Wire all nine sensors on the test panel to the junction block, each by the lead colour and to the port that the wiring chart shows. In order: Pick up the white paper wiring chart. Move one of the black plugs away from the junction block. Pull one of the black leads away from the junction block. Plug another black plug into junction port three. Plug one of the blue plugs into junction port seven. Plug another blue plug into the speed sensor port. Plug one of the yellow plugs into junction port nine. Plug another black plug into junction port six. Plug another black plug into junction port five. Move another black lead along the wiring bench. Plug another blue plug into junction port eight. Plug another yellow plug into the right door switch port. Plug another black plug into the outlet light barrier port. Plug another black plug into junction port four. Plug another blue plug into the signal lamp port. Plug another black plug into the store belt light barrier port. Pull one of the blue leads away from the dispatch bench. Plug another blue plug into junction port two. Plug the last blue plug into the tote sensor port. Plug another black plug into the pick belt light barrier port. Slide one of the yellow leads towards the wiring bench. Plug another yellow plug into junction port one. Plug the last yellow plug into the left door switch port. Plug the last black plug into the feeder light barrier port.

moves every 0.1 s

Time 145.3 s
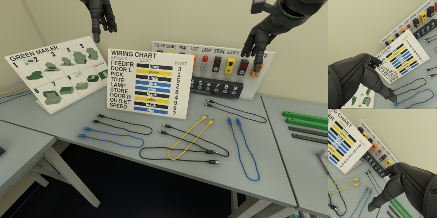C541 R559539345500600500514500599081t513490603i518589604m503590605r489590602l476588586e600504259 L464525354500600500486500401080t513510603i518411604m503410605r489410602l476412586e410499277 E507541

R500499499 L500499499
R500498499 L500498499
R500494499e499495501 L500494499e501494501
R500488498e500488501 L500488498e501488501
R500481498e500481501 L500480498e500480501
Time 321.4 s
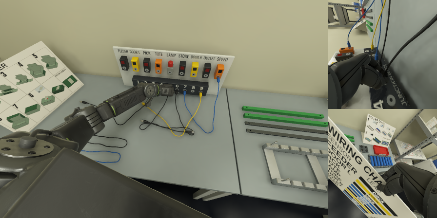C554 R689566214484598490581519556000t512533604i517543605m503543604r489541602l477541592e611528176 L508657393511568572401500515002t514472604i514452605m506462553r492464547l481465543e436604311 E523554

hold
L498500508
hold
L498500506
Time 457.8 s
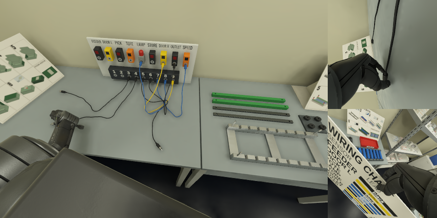C554 R690565214484598490581519556000t513533604i518543605m504542604r489540602l477540591e612529175 L359668349428567482527503404014t512479604i513442606m505463562r492466555l482467550e413616266 E523554

hold
L498501500
L497501500
hold
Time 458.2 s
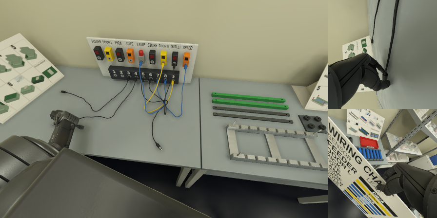C554 R690565214484598490581519556000t513533604i518543605m504542604r489540602l477540591e612529175 L359668349428567482527503404014t512479604i513442606m505463562r492466555l482467550e413616266 E523554

hold
L498501500
Lt501500500
hold
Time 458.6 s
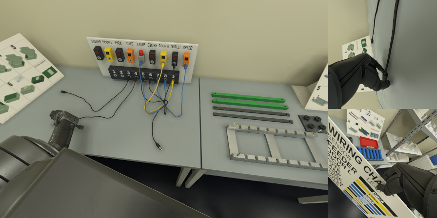C554 R690565214484598490581519556000t513533604i518543605m504542604r489540602l477540591e612529175 L358668349428567482527503404014t512479604i513442606m505463562r492466555l482467550e413616266 E523554

hold
Lt501495500i501507500
Li500507500
Li500507500
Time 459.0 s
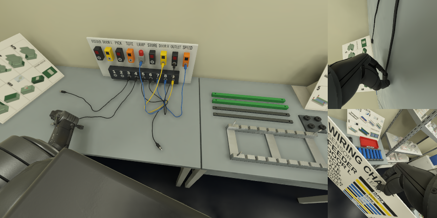C554 R690565214484598490581519556000t513533604i518543605m504542604r489540602l477540591e612529175 L358668349428567482527503404009t512477605i513447606m505463562r492466555l482467550e413616266 E523554

Lt500495500i500507500
Li501507500
Lt501495500i501508499
Lt501496499i501506498
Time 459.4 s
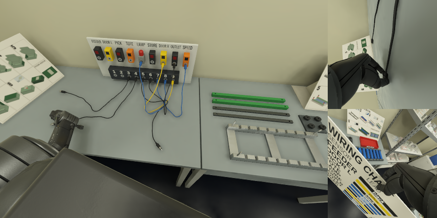C554 R690565214484598490581519556000t513533604i518543605m504542604r489540602l477540591e612529175 L358668349428567482527503404004t512474605i513451607m505463562r492466555l482467550e413616266 E523554

Lt502491497i502510496m500500498r500500498l500500498
Lt502487495i502513494m500500497l501500498
Li502512495r500500497
Lt502486496i502513496m500500497l501500498
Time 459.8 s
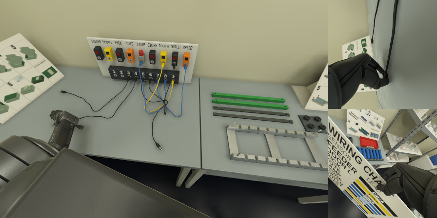C554 R690565214484598490581519556000t513533604i518543605m504542604r489540602l477540591e612529175 L358668349428567482527503404003t512474604i513453605m505463560r492466553l483467548e413616266 E523554

Lr500500498
Li502513495m500500497r500500498l500500498
hold
Lt502489497i502512496m500500497r500500498l500500498
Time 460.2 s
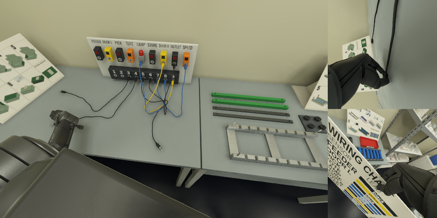C554 R690565214484598490581519556000t513533604i518543605m504542604r489540602l477540591e612529175 L358668349428567482527503404003t512473604i513453606m505463557r492466551l482467546e413616266 E523554

Lt502491498i502509497r500500498
L499499500m500500498l500499498
L499490500m500499498r500499498
L499480500t501489497i501510496
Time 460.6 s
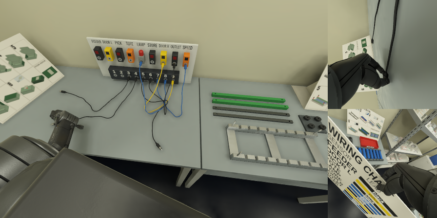C554 R690565214484598490581519556000t513533604i518543605m504542604r489540602l477540591e612529175 L359668349428567482527503404003t513474605i514453606m505463554r492466549l482466544e413616266 E523554

L499473500t500491497i500508497l500499499
Ri498478487m500494496 L499472499i501507498m500500501r500499500l500499500
L499480499
Lt501492498r500499501l500500501
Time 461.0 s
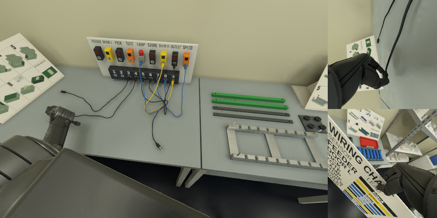C554 R690565214484598490581519556000t513533604i517543605m503542604r489540602l477540591e612529175 L359659349428567482527503404003t512473604i514452606m505462554r492465548l482465544e410615263 E523554

L498497500
Lt501493499i501509497m500501501
Rt501530483r501497499
hold
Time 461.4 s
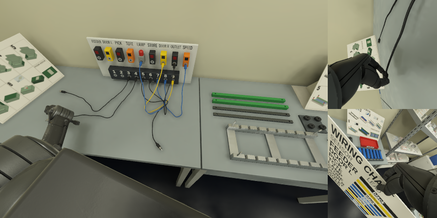C554 R690565214484598490581519556000t513533604i517543605m502542603r490540601l477540591e612529175 L359658349428567482527503404003t512474605i514452606m505463555r492464549l482465544e410614263 E523554

hold
L510496502500505500500
L523492505500511500500
L540486509499518500500
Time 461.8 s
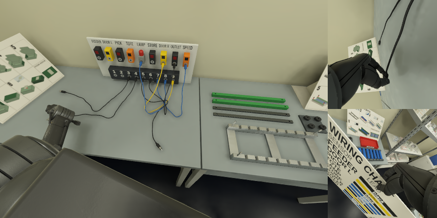C554 R690565214484598490581519556000t512533604i517543605m502542603r490541602l477540591e612529175 L362657350427567485523503403003t512474605i514452606m505463555r492464549l482465544e410614261 E523554

L552482511499524500500t502491497e490492480
L560479513499528499500t502489497i501510497
L563478514499529499500t501488496i501511496m500499499r500500499
L564477514499530499500t501487496i502513495m500499498l500500499
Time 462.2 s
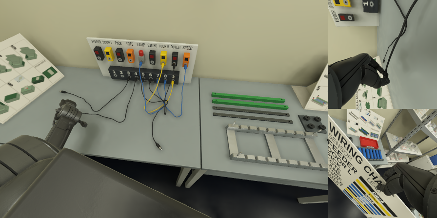C554 R690566214484598490581519556000t512533604i517543605m502542603r490541602l477540591e611530175 L381650355426567506493502400003t513473605i513452606m505463555r492464549l482465544e406612256 E523554

L564477514499530499500t501486495i502514494r499499498
L563477515500530499500t502485495i503515494
L563478515499530499500t501485495m500500499l500499499
L563478515499530499500
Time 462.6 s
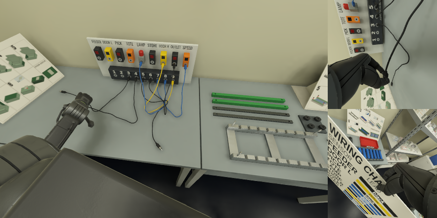C554 R690566214484598490581519556000t512533604i517543605m502542603r490541602l477540591e612530175 L403642361432567531460502408003t513473605i515453606m505462553r491464547l481465543e401607256 E523554

L562477515499530499500
L562477515499530499500
L562477515499530499500
L562477515499530499500e480469539
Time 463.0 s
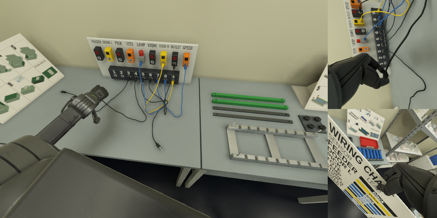C554 R690566214484598490581519556000t512533604i517543605m502542603r490541602l477540591e612530175 L425634366446567551431500427003t512473604i516453606m505462553r491464547l481465543e394600264 E523554

L562477516499531499500
L561478518499531499500t503485495
L560479521499531499500
L558481525499530499500
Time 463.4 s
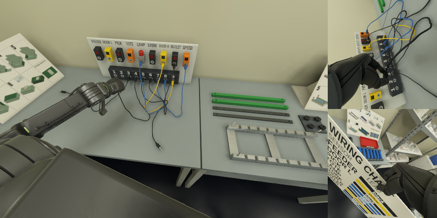C554 R690566214484598490581519556000t512533604i517543605m502542603r490541602l477540591e612530175 L447627373467568566410500456003t512473604i516453606m505462553r491464547l481465543e390589280 E523554

L556483529500529499500
L553487534500529499500e521486552
L551489539500528499500t504485495e529495550
L547491544500526499500e538503548
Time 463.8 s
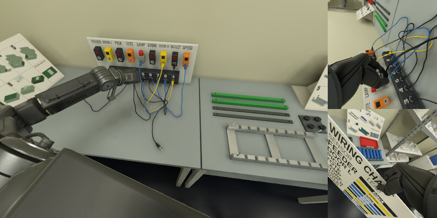C554 R690566214484598490581519556000t512533604i517543605m502542603r490541602l477540591e611529175 L467623383490568572401499487003t513473604i516453606m505462553r491464547l481465543e396584298 E523554

Rt500530483 L543493547500523499500
L534496546501518499500
L525499542501513499500
L515502537
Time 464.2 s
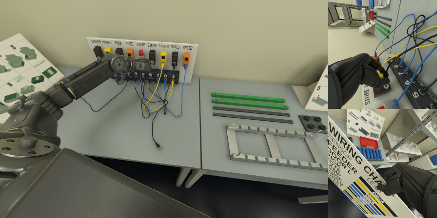C554 R689566214484598490581519556000t512533604i517543605m502542603r490541602l477540591e611529174 L480622399507568573400499510003t514473605i516453606m505462553r491464547l481465543e411587311 E523554

L509503531
L504502520500501499500
L501501510
Lt503487496i500513495
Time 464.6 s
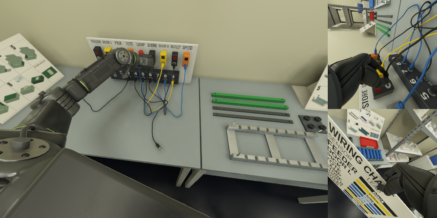C554 R689566214484598490581519556000t512533604i517543605m502542603r490541602l477540591e611529174 L483623407509568572401500513003t514473605i516453606m505462553r491464547l481465543e420588316 E523554

L498499501501500500500t502491498i499509497
L498499500t501493498i499508497m500500501r500501501l501501501
hold
Lt500492498i501508498m500500502r500501502l501501502
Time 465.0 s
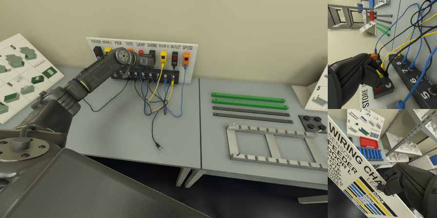C554 R689565214484598490581519556000t512533604i517543605m502542603r490541602l477540591e611529175 L483623407509568573401500513004t515474605i513452606m505462553r491464548l482465543e420588316 E523554

Li501507498
hold
L498498499
hold
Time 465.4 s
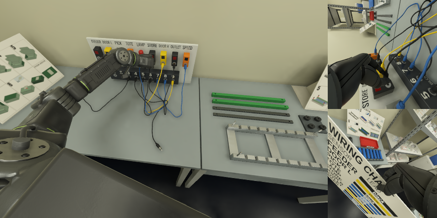C554 R689566214484598490581519556000t512533604i517543605m502542603r490541602l477540591e611529175 L483623407509568573401500513004t515474605i513452606m505462555r491465549l482466545e420588316 E523554

hold
Lt499492498
hold
hold
